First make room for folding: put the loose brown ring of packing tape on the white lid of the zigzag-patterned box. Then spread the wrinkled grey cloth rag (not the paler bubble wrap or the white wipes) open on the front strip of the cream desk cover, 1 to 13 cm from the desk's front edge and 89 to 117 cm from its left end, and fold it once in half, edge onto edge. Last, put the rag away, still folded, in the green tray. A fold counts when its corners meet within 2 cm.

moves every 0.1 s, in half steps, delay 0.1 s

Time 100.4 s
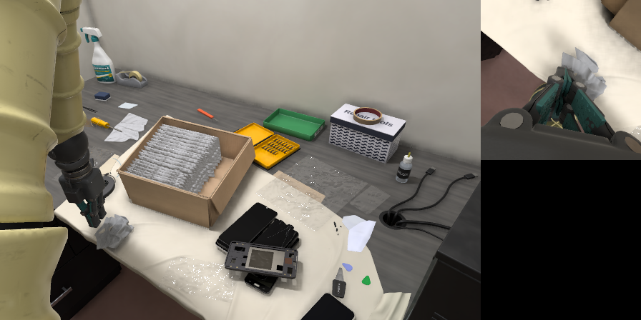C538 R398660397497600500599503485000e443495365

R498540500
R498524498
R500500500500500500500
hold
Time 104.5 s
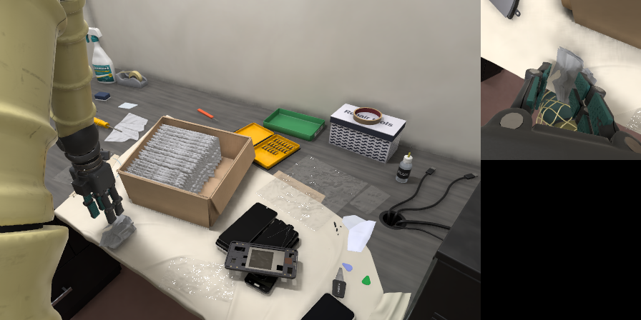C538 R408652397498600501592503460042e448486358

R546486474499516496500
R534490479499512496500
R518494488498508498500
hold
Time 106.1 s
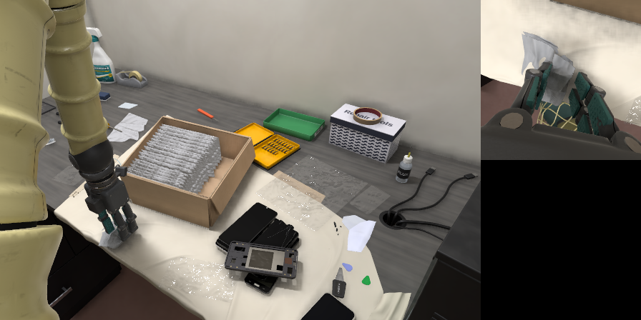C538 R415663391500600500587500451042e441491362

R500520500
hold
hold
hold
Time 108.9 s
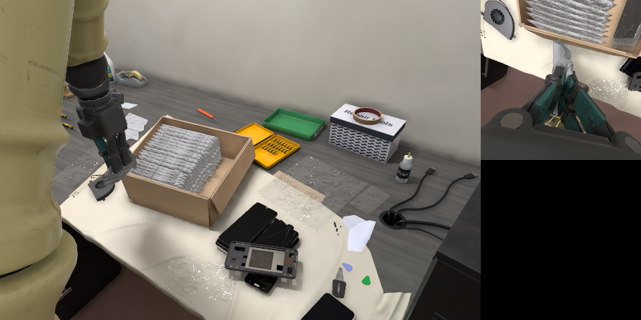C538 R428616404501600504588501453003e475471334

R572500581507494494500e533524522
R572500581509496496500e537526521
R574500583509496496500e535526522
R572500583507496496500e531528522
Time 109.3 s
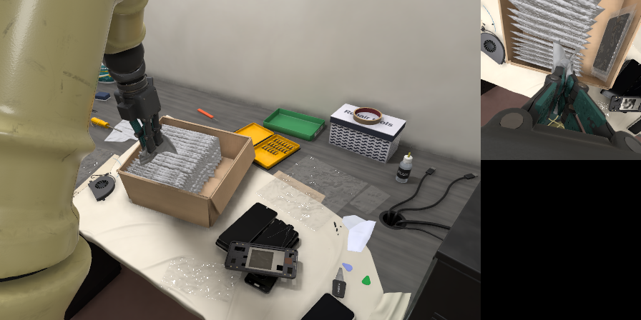C538 R444615421504600509590500457003e483477339

R572500581507496496500e529530523
R572502581509496494500e529532523
R572500581509496494500e529534525
R572500581507496496500e528534525
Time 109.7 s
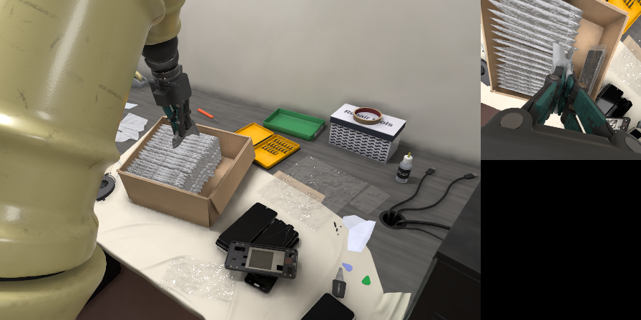C538 R458616437506599513591500459003e489482343

R572502581507494496500e528536525
R572502581509494496500e528540527
R572504583509496496500e524544528
R572508581509496496500e523548532
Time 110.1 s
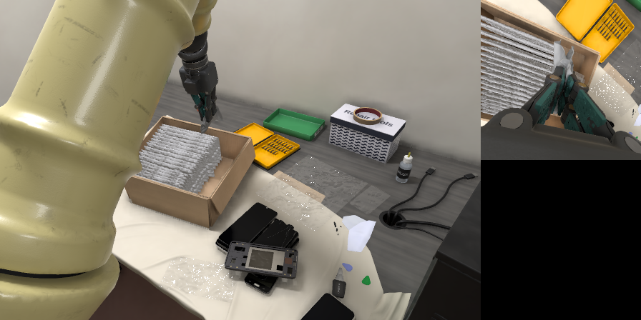C538 R476616457508598519593500463003e497494350

R572514581509496496500e521550533
R572516581509496496500e519554535
R571520579507496496500e520560537
R571522579507496496500e518564537
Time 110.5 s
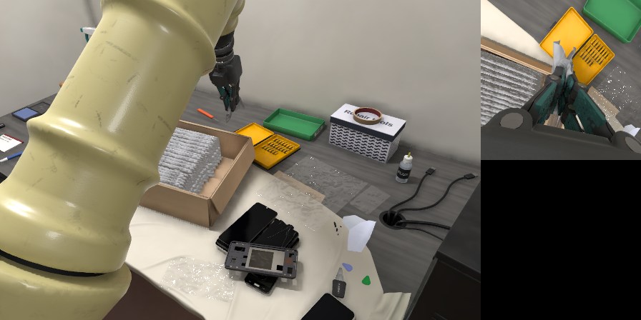C538 R490618472509597523594499465003e501502356

R569526580507496496500e514570540
R569530578507496496500e510574541
R569534578509496496500e506578542
R566534576509496496500e504582540
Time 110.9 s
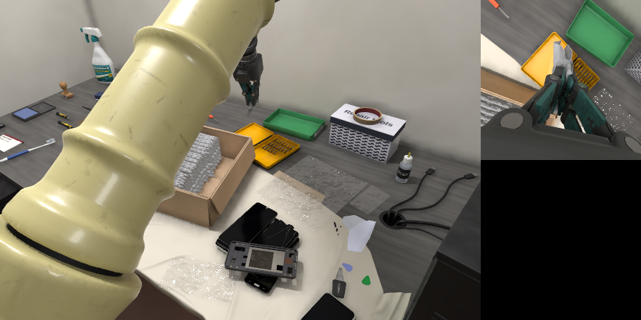C538 R507625492511596528595499468003e504523367

R566534572507496496500e500588541
R561534569507496496500e494590540
R550528557507498496500e491580536
R537520543505498497500
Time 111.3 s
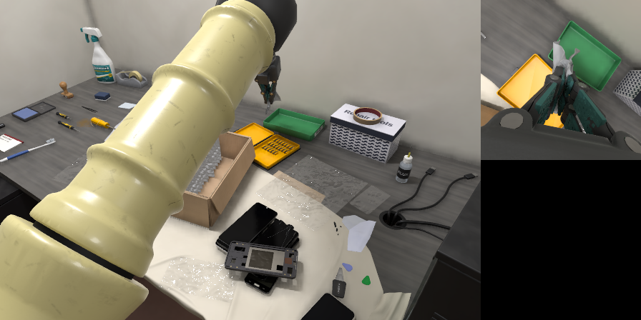C538 R521632507512594531596498471003e503542376

R519508523
hold
R498498500
hold
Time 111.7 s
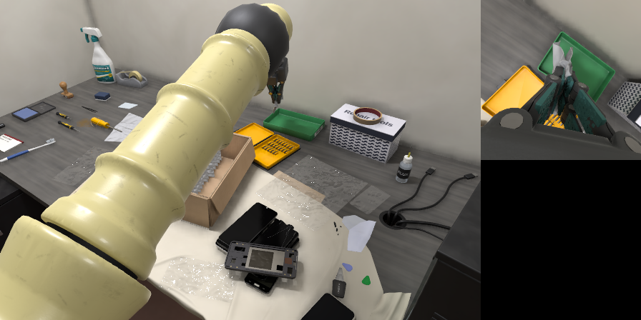C538 R525634511512593533596498471003e502547377

hold
hold
R500498498
hold
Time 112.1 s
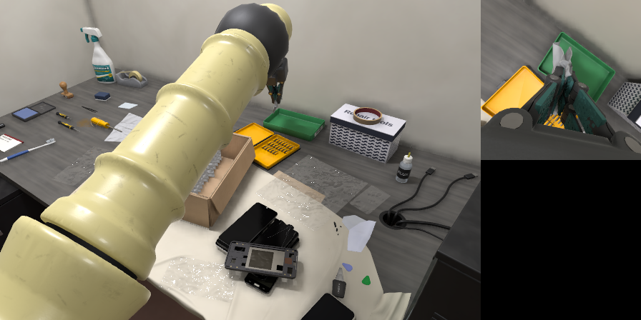C538 R525635511512593533596497471003e502547378

hold
hold
hold
hold
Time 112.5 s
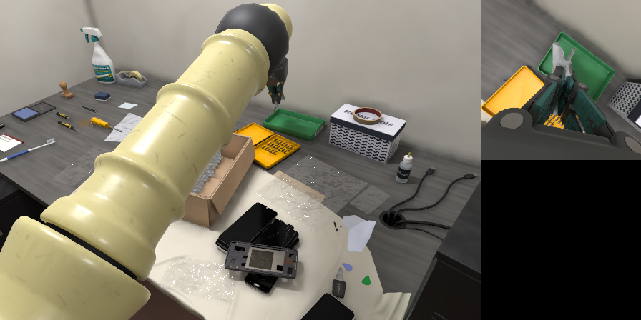C538 R525634511512593533596497471003e502547378

hold
R506508501501492496500
R515518503500484492500
R525530503500478490500
R529538504500472488500
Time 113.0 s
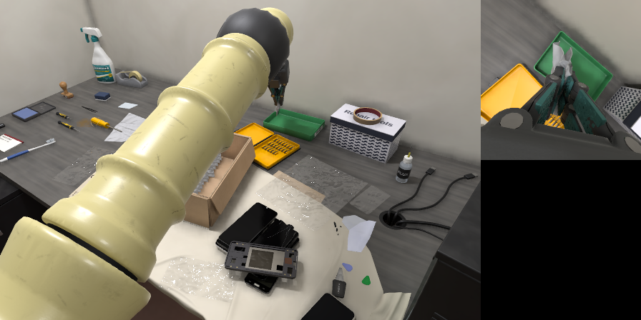C538 R528637512513593534598494479003e503548378

R532542506502468487500
R532542506501468485500
R531540504502472487500
R527542501500480492500
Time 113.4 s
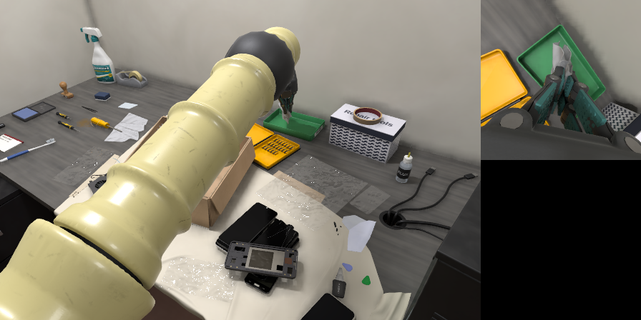C538 R535647513514592537599484502003e505557378

R526544497501490496500
R530546496
R536542497
R540536496
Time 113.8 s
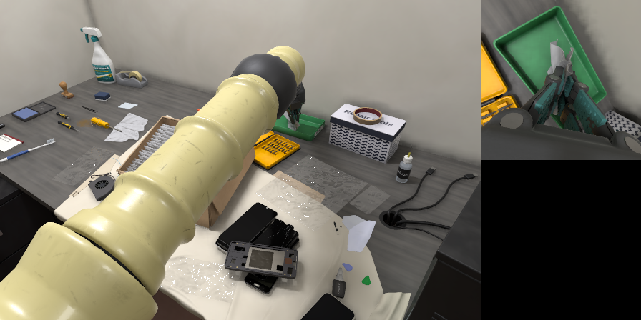C538 R542657512514591538598481509003e506566379

R538530498
R531522500
R516512499
hold
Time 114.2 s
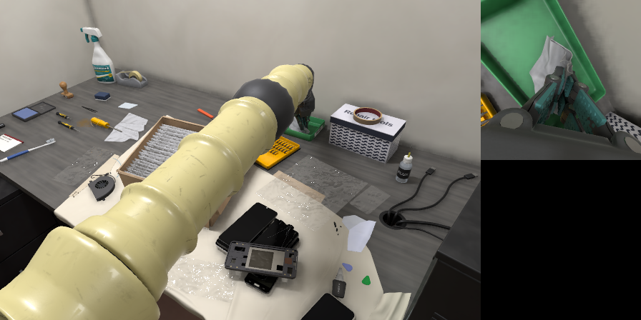C538 R549664512514591538598481509003e506578380

hold
hold
hold
hold
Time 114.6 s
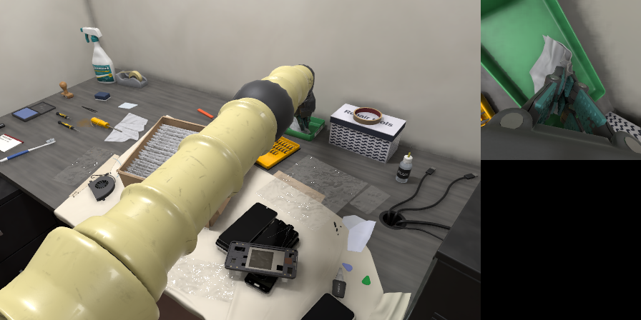C538 R550664512514591538598481509003e506578380

R498496498
hold
hold
R498498500
